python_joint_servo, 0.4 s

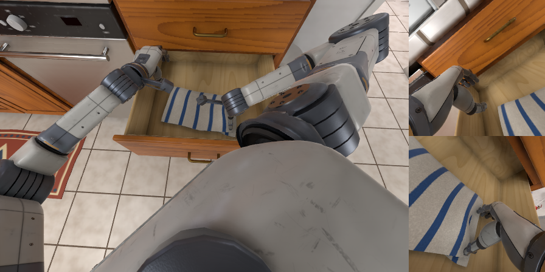R joints 29 84 -78 140 24 -90 124, 229 -327 559, -18 0 -98, 54 -84 -10, 94, tips 14 -8 124, 21 101 125, 4 100 125, -13 100 122, -28 99 105. L joints 68 8 -85 86 26 -34 50, 482 -208 696, 27 -41 -87, -55 68 -48, 55, tips 15 -12 124, 21 -82 126, 4 -81 125, -12 -82 121, -28 -84 109. Torso joints 321. Camera 82 -38 1087, 28 -25 -93, -67 -75 0
right.servo_j([0.510, 1.471, -1.360, 2.451, 0.425, -1.577, 2.162])
right.gripper.move(0.094)
right.move_thumb(0.014, -0.008, 0.124)
right.move_index(0.021, 0.101, 0.125)
right.move_middle(0.004, 0.100, 0.125)
right.move_ring(-0.013, 0.100, 0.122)
right.move_little(-0.028, 0.099, 0.105)
left.servo_j([1.180, 0.132, -1.478, 1.507, 0.449, -0.596, 0.868])
left.gripper.move(0.055)
left.move_thumb(0.015, -0.012, 0.124)
left.move_index(0.021, -0.082, 0.126)
left.move_middle(0.004, -0.081, 0.125)
left.move_ring(-0.012, -0.082, 0.121)
left.move_little(-0.028, -0.084, 0.109)
torso.move(0.321)

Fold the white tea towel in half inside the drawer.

right.servo_j([0.518, 1.490, -1.350, 2.463, 0.457, -1.570, 2.147])
right.move_index(0.021, 0.100, 0.126)
right.move_ring(-0.013, 0.101, 0.122)
right.move_little(-0.028, 0.100, 0.105)
left.move_thumb(0.015, -0.013, 0.125)
left.move_index(0.021, -0.082, 0.125)
